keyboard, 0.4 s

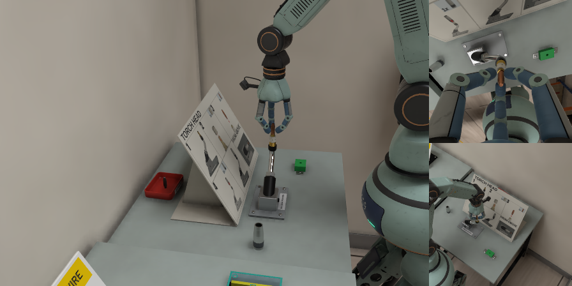R 147 504 1106, 0 100 0, 86 0 51, 16, tips 0 -16 146, 13 7 147, -14 8 146. Base. Camera 722, -2 44 90, 100 4 0

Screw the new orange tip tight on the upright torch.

> q51 z2 index 1 1 0 middle -1 0 0
